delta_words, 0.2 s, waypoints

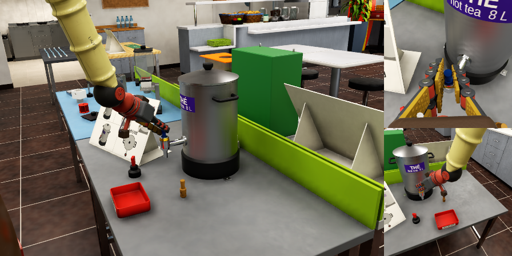R -117 395 1062, 41 63 66, 85 -1 -53, 14. Base. Camera 583, -2 35 94, 100 4 0

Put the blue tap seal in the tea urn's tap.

R down 2 tipaway 0 open 20 B500500500
